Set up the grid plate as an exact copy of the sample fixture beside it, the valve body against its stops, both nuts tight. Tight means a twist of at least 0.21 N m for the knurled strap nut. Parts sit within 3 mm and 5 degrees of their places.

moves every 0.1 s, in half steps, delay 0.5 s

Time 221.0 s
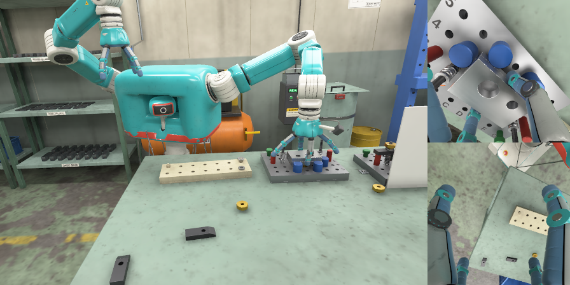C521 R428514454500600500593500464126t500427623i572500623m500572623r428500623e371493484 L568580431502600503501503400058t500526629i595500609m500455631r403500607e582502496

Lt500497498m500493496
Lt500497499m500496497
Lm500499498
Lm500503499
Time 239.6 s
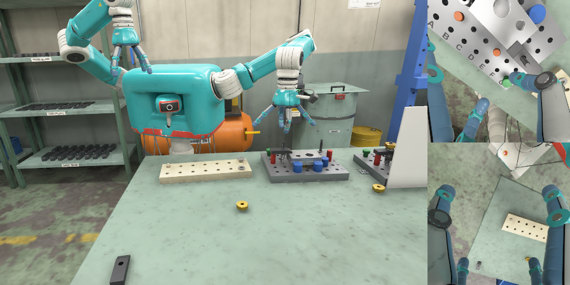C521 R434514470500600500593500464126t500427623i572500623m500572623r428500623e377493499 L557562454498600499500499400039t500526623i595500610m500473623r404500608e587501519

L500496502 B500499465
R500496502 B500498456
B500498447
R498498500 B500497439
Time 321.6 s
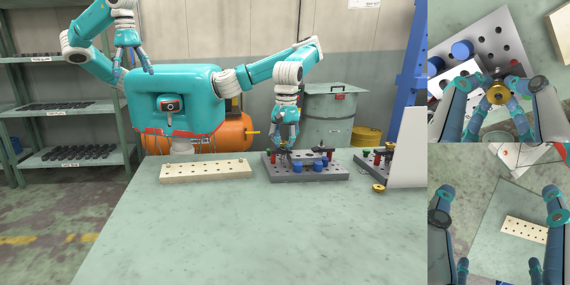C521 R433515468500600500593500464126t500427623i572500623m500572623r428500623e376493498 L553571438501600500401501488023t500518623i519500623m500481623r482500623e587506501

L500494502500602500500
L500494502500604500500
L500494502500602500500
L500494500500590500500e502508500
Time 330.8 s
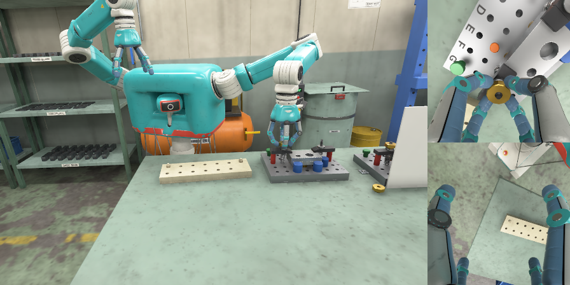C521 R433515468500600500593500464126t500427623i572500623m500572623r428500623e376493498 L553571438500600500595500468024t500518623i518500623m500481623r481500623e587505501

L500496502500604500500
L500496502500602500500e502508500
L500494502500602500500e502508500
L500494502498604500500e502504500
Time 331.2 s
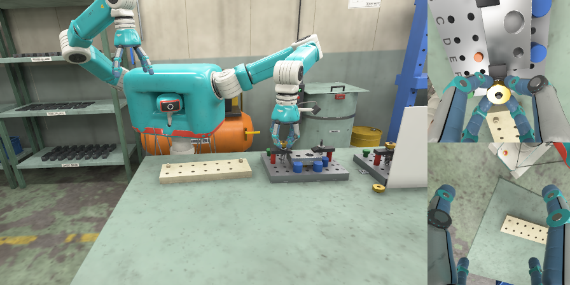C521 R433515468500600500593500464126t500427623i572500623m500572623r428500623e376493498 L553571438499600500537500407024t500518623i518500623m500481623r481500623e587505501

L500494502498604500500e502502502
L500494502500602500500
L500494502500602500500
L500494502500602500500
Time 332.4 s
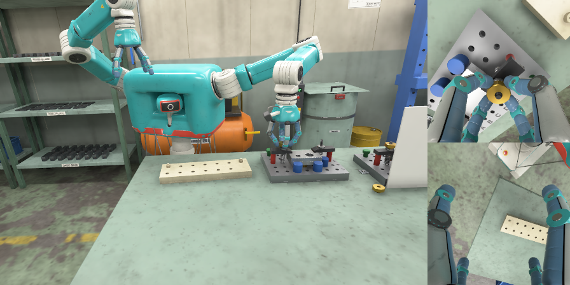C521 R433515468500600500593500464126t500427623i572500623m500572623r428500623e376493498 L553571438500600500403500525023t500518623i518500623m500481623r481500623e587507501

L500494502500602500500
L500494500500600500500
L500494500500582500500t500490496i486501494m501513495r513501494
L500494500500558500500i486501494r513501494
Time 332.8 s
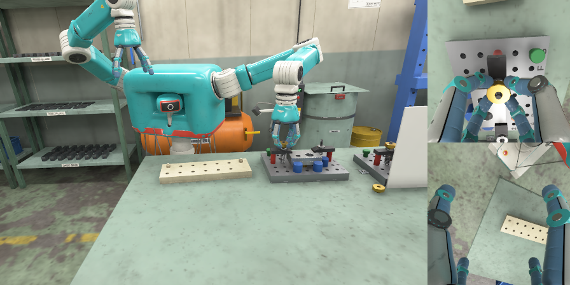C521 R433515468500600500593500464126t500427623i572500623m500572623r428500623e376493498 L553571438500600500456500590023t500518623i518500623m500481623r481500623e588508501

L500494500500532500500i486501494r513501494
Lt500489495i485501493m501514493r514501493
Lt500488494i483501492m501516492r516501492
Lt500486493i481501490m501518491r518501490
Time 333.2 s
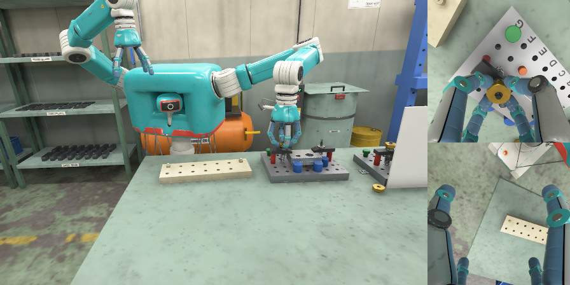C521 R433515468500600500593500464126t500427623i572500623m500572623r428500623e376493498 L553571438500600500515500599024t500518623i519500623m500481623r481500623e588508501

Lt500489495i485501493m501514493r514501493
L500496500t500496499i495500498m500505498r505500498
Lt500501500i501500500m500499500r499500500
Lt500502500i502500500m500498500r498500500
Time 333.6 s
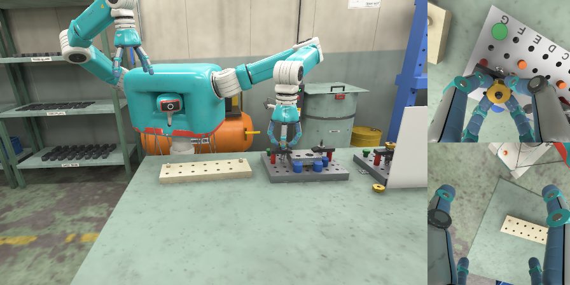C521 R433515468500600500593500464126t500427623i572500623m500572623r428500623e376493498 L553571438500600500529500596025t500519624i519500623m500480623r480500623e588508501

Lt500503500i503500500m500497500r497500500
L500498502t500504500i504500500m500496500r496500500
Lt500506499i505500500m500495500r494500500
Lt500504499r496500500
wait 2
L500496502500496500500m500499500
L500496502500480500500
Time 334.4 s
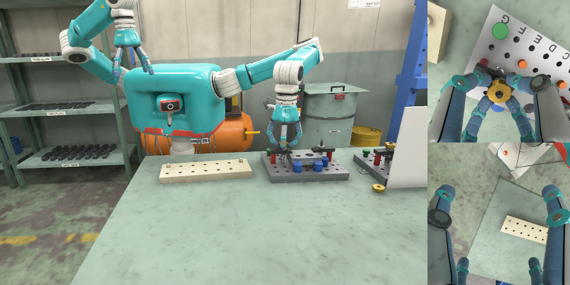C521 R433515468500600500593500464126t500427623i572500623m500572623r428500623e376493498 L553571438500600500529500596032t500523624i523500623m500477623r477500623e588508501

L500496502500456500500
L500496500498430500500
L500496500498410500500e500504500
L502496502500400500500e500506500
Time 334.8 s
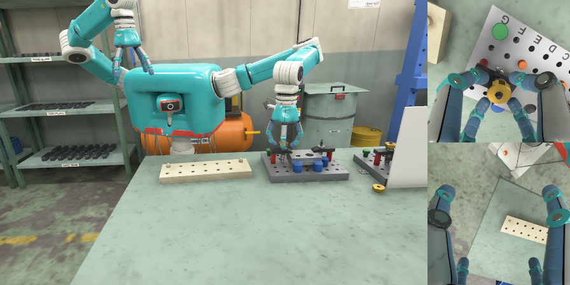C521 R433515468500600500593500464126t500427623i572500623m500572623r428500623e376493498 L553571438500600500529500596038t500526623i526500623m500474623r474500623e588508501

L502496502500398500500
L502496502500396500500
L500496502500396500500
L500496500500396500500
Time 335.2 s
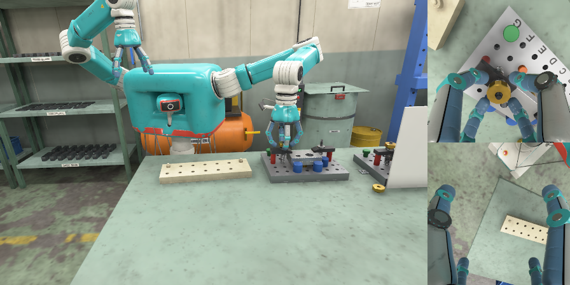C521 R433515468500600500593500464126t500427623i572500623m500572623r428500623e376493498 L553571438500600499480501598039t500526623i526500623m500474623r474500623e588507501

L500496500500398500500
L498496502500398500500
L498496502500398500500e502502502
L500496500498398500500e502504502
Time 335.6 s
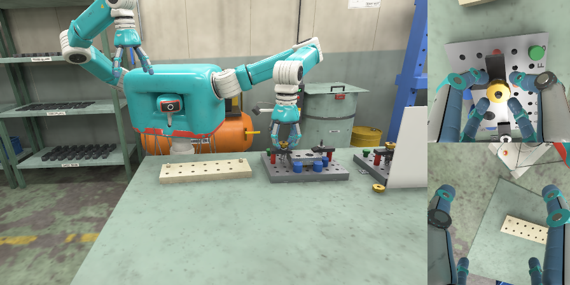C521 R433515468500600500593500464126t500427623i572500623m500572623r428500623e376493498 L553571438500600500423501564039t500526623i526500623m500474623r474500623e587507501

L500496500498396500500e502500500
L500496502500398500500e500498500
L500498502500400500500
L500498500500398500500
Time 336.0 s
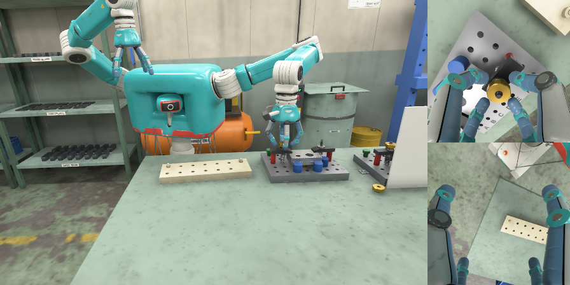C521 R433515468500600500593500464126t500427623i572500623m500572623r428500623e376494498 L553571438500600500401501483039t500526623i526500623m500474623r474500623e587507501

L500496500500396500500
L500496502500398500500
L502498502500398500500
L502498502500398500500
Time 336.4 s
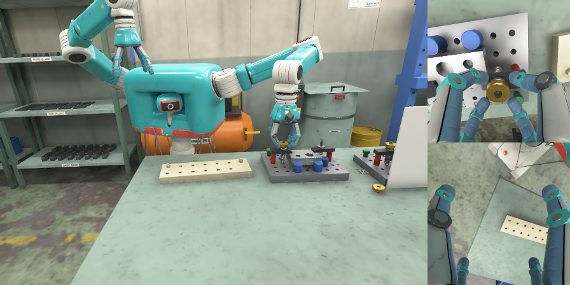C521 R433515468500600500593500464126t500427623i572500623m500572623r428500623e376494498 L553571438500600500440500420039t500526623i526500623m500474623r474500623e587507501

L502496502500398500500e502502502
L500496502498398500500e502504502
L500496502500400500500
L500496502500396500500
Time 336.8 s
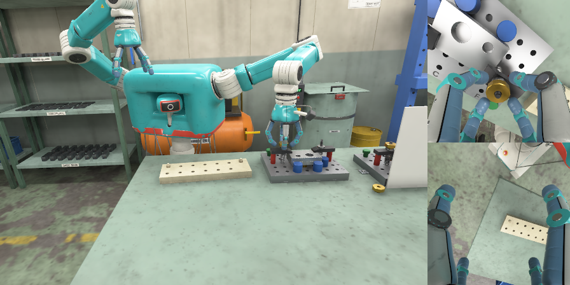C521 R433515468500600500593500464126t500427623i572500623m500572623r428500623e376493498 L553571438500600500514500401039t500526623i526500623m500474623r474500623e587506501

L500496500500398500500
L500498500500398500500
L500496500500396500500
L500496502500398500500
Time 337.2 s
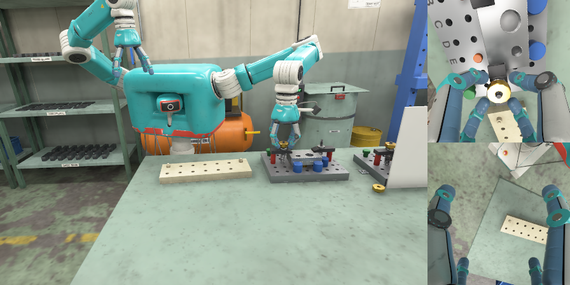C521 R433515468500600500593500464126t500427623i572500623m500572623r428500623e376493498 L553571438500600500572500431039t500526623i526500623m500474623r474500623e587506501

L500496502500402500500e502502500
L500496502500420500500
L500496500500442500500
L500498500500468500500
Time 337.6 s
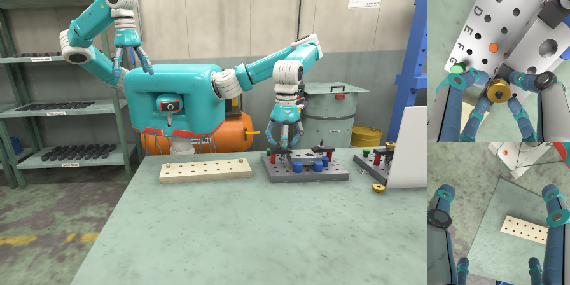C521 R433515468500600500593500464126t500427623i572500623m500572623r428500623e376493498 L553571438500600500600500500039t500526623i526500623m500474623r474500623e586505501

hold
hold
hold
Lt500496500i494500499m500505500r505500500
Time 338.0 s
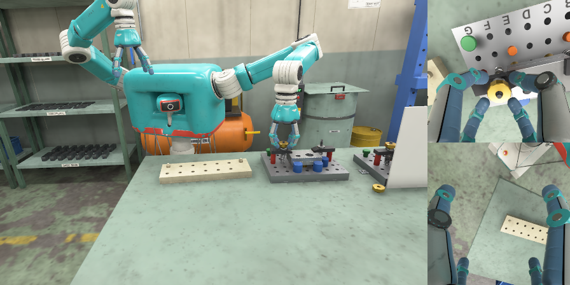C521 R433515468500600500593500464126t500427623i572500623m500572623r428500623e376493498 L553571438500600500576500565039t500526623i526500623m500474623r474500623e586505501

hold
Lt500496500i494500500m500505500
Lt500496500i495500500m500505500r505500500
Lt500496500i496500500m500505500r505500500
Lt500496500i499500500m500505500r505500500
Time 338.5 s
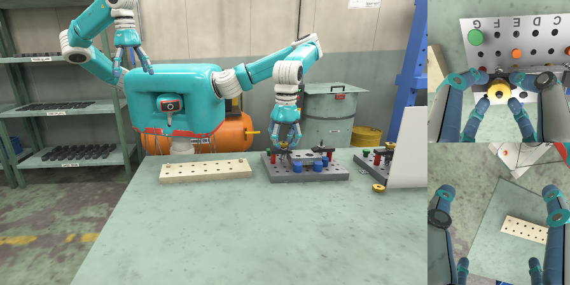C521 R433515468500600500593500464126t500427623i572500623m500572623r428500623e376493498 L553571438500600500573500568037t500526623i525500623m500474623r475500623e586505501

Lt500499500i498500499m500501499r502500499
Lt500495498i490500496m500509496r509500496
Lt500490495i483500492m500516492r516500492
Lt500486493i479500489m500520489r520500489
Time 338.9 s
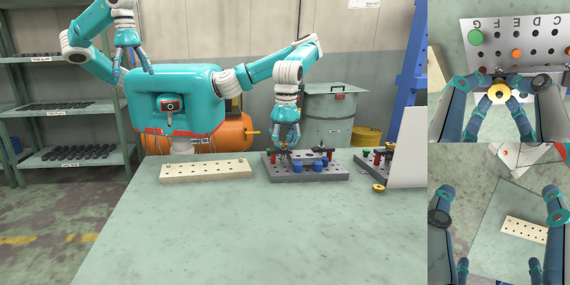C521 R433515468500600500593500464126t500427623i572500623m500572623r428500623e376493498 L553571438500600500573500568024t500520623i519500623m500482623r481500623e586505501

Lm500519490
Lt500488494r519500490
L500496502500510500500
L502496502500530500500
L502496502500558500500
L502496502500584500500
L502496502500596500500
L502496502500602500500
L502496502500604500500e502508502
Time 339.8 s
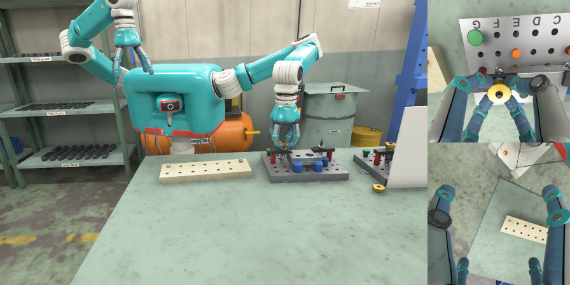C521 R433515468500600500593500464126t500427623i572500623m500572623r428500623e376493498 L553571438500600500580500560023t500519622i518500623m500482623r481500623e586505501

L502496502500604500500e504508502
L502496500500602500500e502504502
L502496500498602500500e502502500
L502496500498602500500
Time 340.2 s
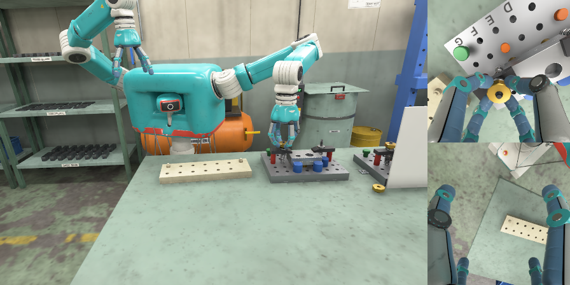C521 R433515468500600500593500464126t500427623i572500623m500572623r428500623e376493498 L553571438500600500600500507023t500519622i518500623m500482623r481500623e586504501

L500496500500602500500
L500496500500602500500
L500496500500604500500
L500496500500604500500
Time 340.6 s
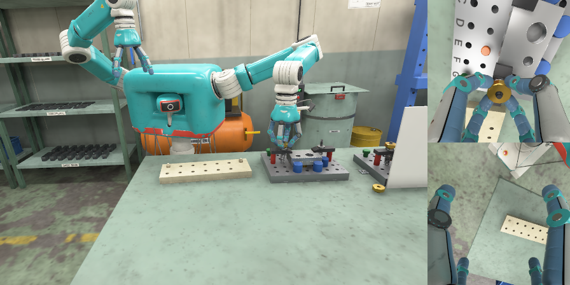C521 R433515468500600500593500464126t500427623i572500623m500572623r428500623e376493498 L553571438500600500576500435023t500519622i518500623m500482623r481500623e587506501

L500496500500604500500
L500496500500602500500
L498496502500602500500e502508502
L498496502500604500500e502508502
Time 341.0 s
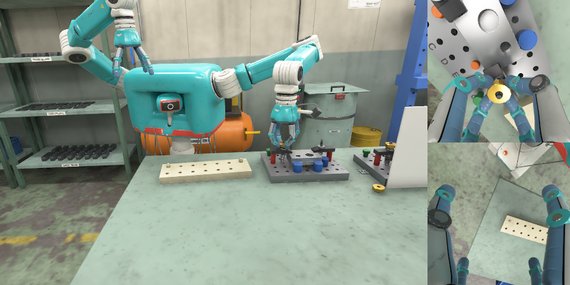C521 R433515468500600500593500464126t500427623i572500623m500572623r428500623e376493498 L553571438500600500500500400023t500519622i518500623m500482623r481500623e587506501

L498496502500602502500e502504502
L498496502500604502500e502502500
L498496502500604500500
L498496502500602500500
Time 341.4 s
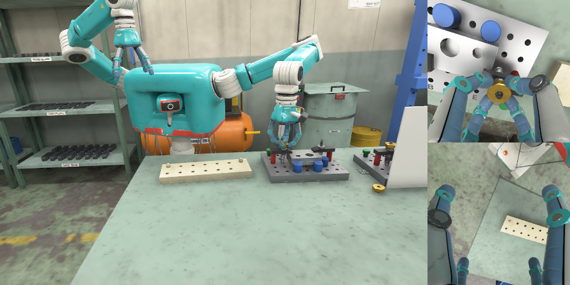C521 R433515468500600500593500464126t500427623i572500623m500572623r428500623e376493498 L553571438500600500438501422023t500519622i518500623m500482623r481500623e587506501

L498494502500602500500
L498494502500602500500
L498494502500602500500
L498494502500604500500
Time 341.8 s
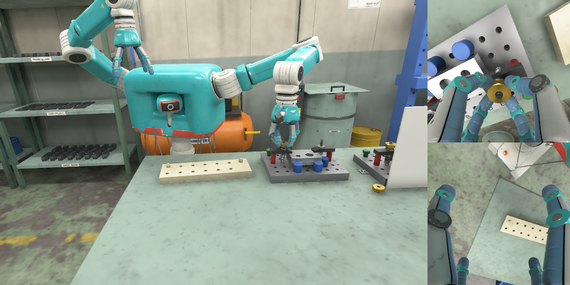C521 R433515468500600500593500464126t500427623i572500623m500572623r428500623e376493498 L553571438500600500400500497023t500519622i518500623m500482623r481500623e587507501

L500496502500604500500e502506500
L500496502500604500500e502508500
L500494502500602500500e502504500
L500494504500590500500e502502500
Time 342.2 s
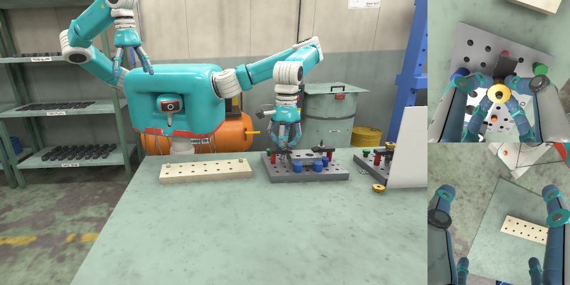C521 R433515468500600500593500464126t500427623i572500623m500572623r428500623e376493498 L553571438500600500426501567023t500519622i518500623m500482623r481500623e587507501

L500496504500572500500
L500496502500544500500
L500496502500520500500
hold
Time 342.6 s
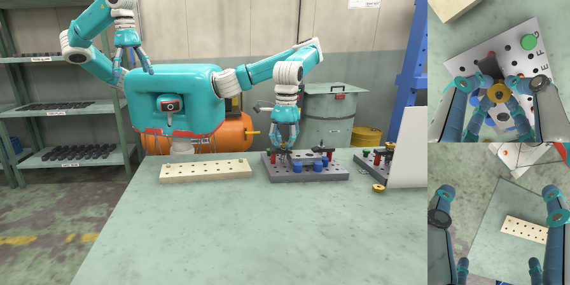C521 R433515468500600500593500464126t500427623i572500623m500572623r428500623e376493498 L553571438500600499484501599023t500519622i518500623m500482623r481500623e588508501

hold
Lt500491496i485500493m501514494r514500494
L500496502500496500500t500497499i495500498m500505498r505500498
L500496502500478500500t500501500i501500500m500499500r499500500
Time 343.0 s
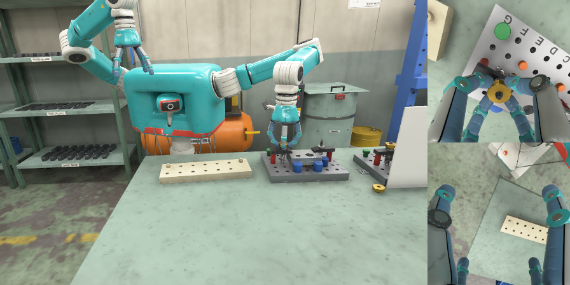C521 R433515468500600500593500464126t500427623i572500623m500572623r428500623e376493498 L553571438500600499529501596023t500519622i518500623m500482623r481500623e588508501

L500496502500456500500t500502500i502500500m500498500r498500500
L500496502500430500500t500503500i503500500m500497500r497500500
L500496502500408500500t500504500i504500500m500496500r496500500
L500498502500398500500t500504500i505500500m500494500r495500500
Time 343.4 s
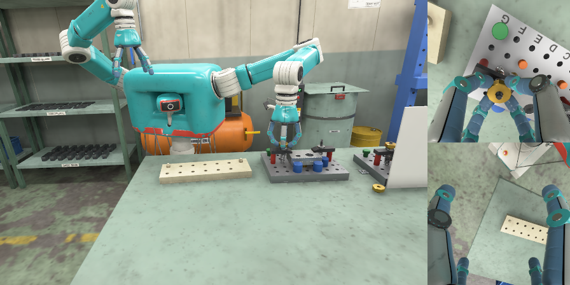C521 R433515468500600500593500464126t500427623i572500623m500572623r428500623e376493498 L553571438500600499528501596024t500519623i518500623m500482623r481500623e588508501

L500498502500398500500m500496500
L502496502500398500500t500502500i503500500r498500500
L502496502500398500500e500504502
L500496500500398500500e502506500
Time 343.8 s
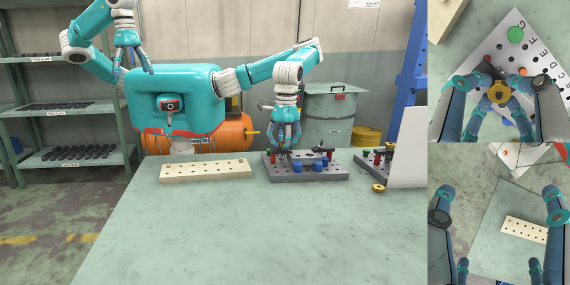C521 R433515468500600500593500464126t500427623i572500623m500572623r428500623e376493498 L553571438500600500480500598031t500523623i522500623m500478623r477500623e588507501

L500496500500398500500
L500496502500396500500
L500498502500396500500
L500496500498398500500
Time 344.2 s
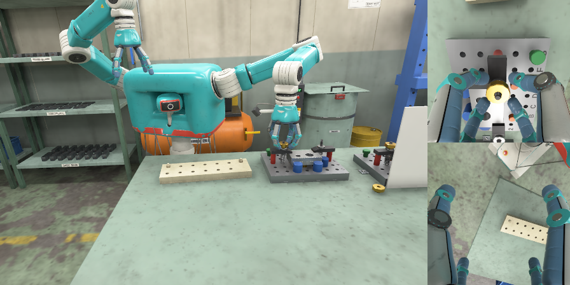C521 R433515468500600500593500464126t500427623i572500623m500572623r428500623e376493498 L553571438500600500417500556038t500526623i526500623m500474623r474500623e587507501

L500496500498398500500
L500496502500396500500
L500496502500396500500e500502500
L502496502500398500500e502504500
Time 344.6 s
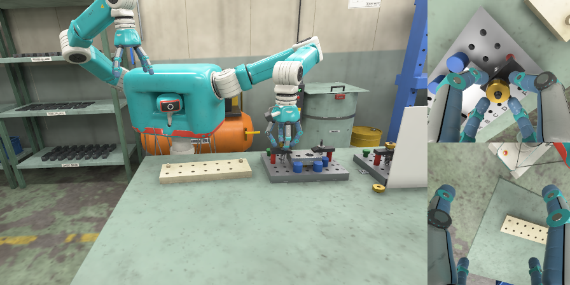C521 R433515468500600500593500464126t500427623i572500623m500572623r428500623e376493498 L553571438500600500401500483038t500526623i526500623m500474623r474500623e587507501

L502496502500398500500
L502498502500396500500
L500498500500396500500
L500496500500398500500
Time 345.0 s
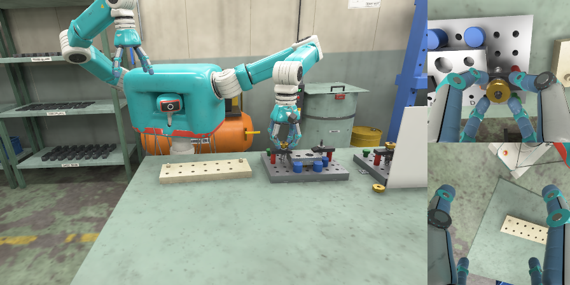C521 R433515468500600500593500464126t500427623i572500623m500572623r428500623e376493498 L553571438500600500441500419038t500526623i526500623m500474623r474500623e587506501

L498496500500398500500
L500498502500398500500
L500498502500398500500e500502502
L500496502500396500500e500504502
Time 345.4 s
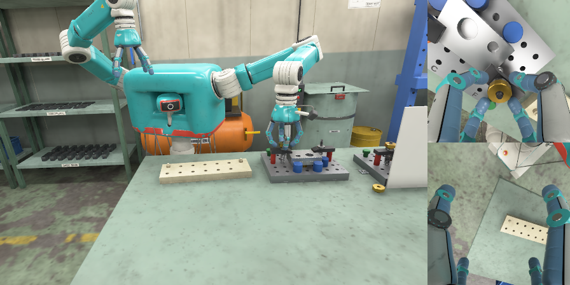C521 R433515468500600500593500464126t500427623i572500623m500572623r428500623e376493498 L553571438500600500513500401038t500526623i526500623m500474623r474500623e587506501

L500496502500396500500e500500502
L502496500500398500500e500498500
L502496500500398500500
L500498500500396500500
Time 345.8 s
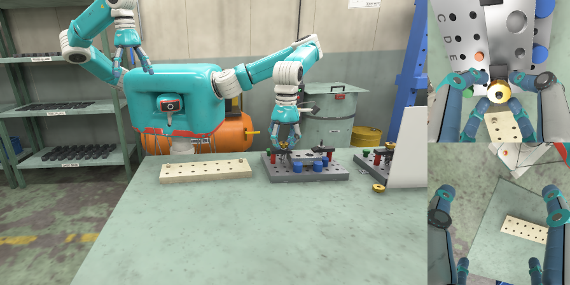C521 R433515468500600500593500464126t500427623i572500623m500572623r428500623e376493498 L553572438500600500584500446038t500526623i526500623m500474623r474500623e587505501

L498496502500400500500
L500496502500420500500
L500498500500442500500
L500498500500468500500
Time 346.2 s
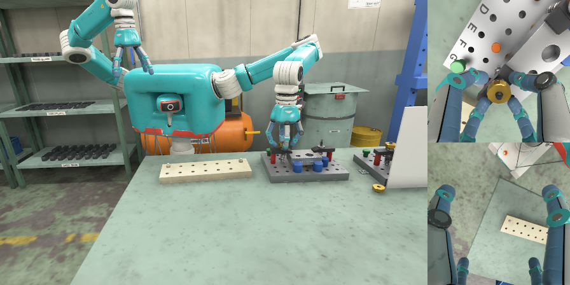C521 R433514468500600500593500464126t500427623i572500623m500572623r428500623e376493498 L553571438500600500600500510038t500526623i526500623m500474623r474500623e586505501

hold
L500496502
hold
Lt500497500i496500500m500504500r504500500
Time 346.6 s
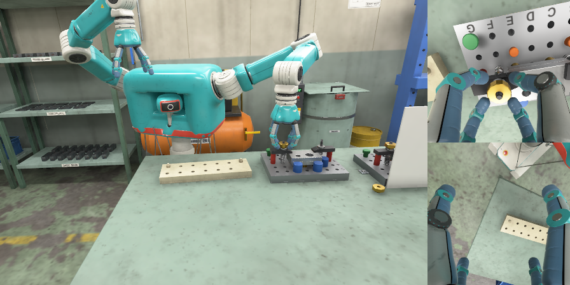C521 R433515468500600500593500464126t500427623i572500623m500572623r428500623e376493498 L553572438500600500574500567038t500526623i526500623m500474623r474500623e586504501

Lt500496500i495500500m500505500r505500500
Lt500496500i495500500m500505500r505500500
Lt500496500i495500500m500505500r505500500
Lt500496500i495500500m500505500r505500500
Lt500496500i495500500m500505500r506500500
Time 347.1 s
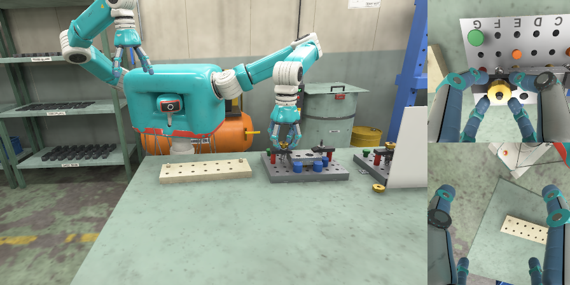C521 R433515468500600500593500464126t500427623i572500623m500572623r428500623e376493498 L553572438500600500573500568035t500525623i525500623m500476623r475500623e586504501

Lt500499500i498500499m500502499r503500499
Lt500495497i491500495m500510495r510500495
L500498502500504500500t500489495i484500491m500517491r517500491
L502498502500522500500t500487493i480500489m500520489r521500488
L502496502500544500500i481500490r520500489
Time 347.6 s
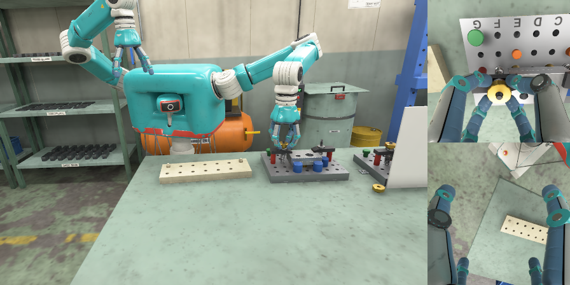C521 R433515468500600500593500464126t500427623i572500623m500572623r428500623e376493498 L553571438500600500573500568026t500520624i520500624m500480624r480500624e586504501

L502496502500570500500
L502494502500592500500r519500490e504506502
L500494502500600500500e504508502
L500494502500602500500e502504500
L500494502498604500500e502502502
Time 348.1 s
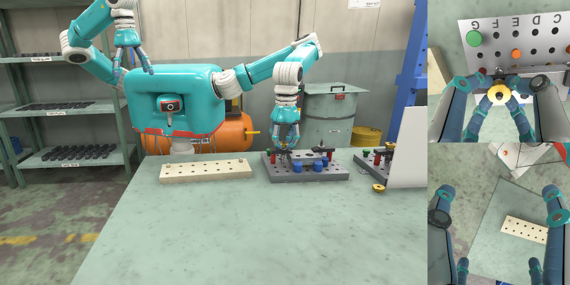C521 R433515468500600500593500464126t500427623i572500623m500572623r428500623e376493498 L553572438500600500580500560024t500519622i518500622m500482623r481500623e586504501

L500494502498604500500
L500494502500602500500
L500494502500602500500
L500494502500602500500
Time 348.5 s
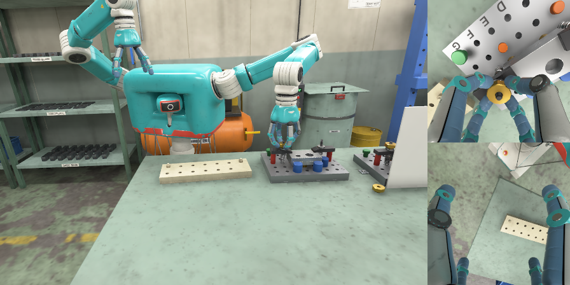C521 R433515468500600500593500464126t500427623i572500623m500572623r428500623e376494498 L553572438500600500600500497023t500519622i518500622m500482623r481500623e586505501

L500494500500604500500
L500494500500604500500
L500494500498602500500e504506502
L500494500498602500500e504508502
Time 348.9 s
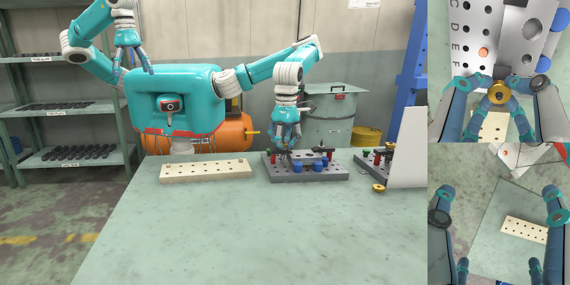C521 R433515468500600500593500464126t500427623i572500623m500572623r428500623e376493498 L553572438500600500570501428023t500519622i518500622m500482623r481500623e587505501

L500494502500604500500
L500494502500602500500
L498494500500604500500
L498494502500604500500
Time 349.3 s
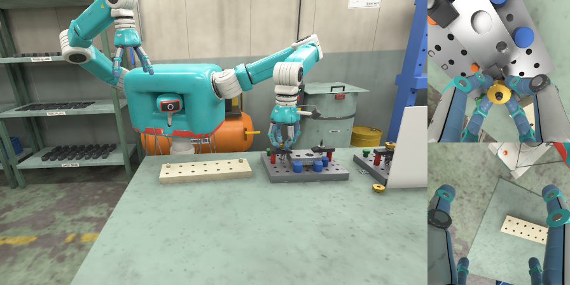C521 R433515468500600500593500464126t500427623i572500623m500572623r428500623e376493498 L553572438500600501500501400023t500519622i518500622m500482623r481500623e587506501

L498494502500602500500
L498494502500604500500
L500492502500604500500e502508500
L498492502500604500500
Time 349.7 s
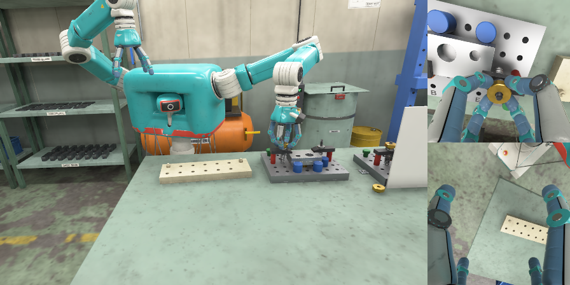C521 R433515468500600500593500464126t500427623i572500623m500572623r428500623e376493498 L553572438500600500424500435024t500519622i518500622m500482623r481500623e587506501

L498492502500604500500
L498494504500604500500
L498494502500606500500
L500494502500604500500
